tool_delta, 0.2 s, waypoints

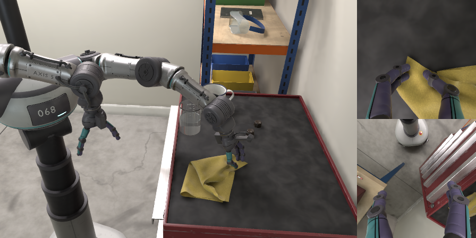R -189 483 586, 0 100 0, 76 0 65, 83, tips 0 -50 96, 8 49 97, -8 49 97. L 172 600 651, 38 92 -10, -51 11 -85, 18, tips 0 15 96, 8 -14 97, -8 -15 97. Camera 1573, 0 57 82, 100 -1 0

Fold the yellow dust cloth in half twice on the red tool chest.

R500500500 L499499503500499500491t500496501i500506500m500505500
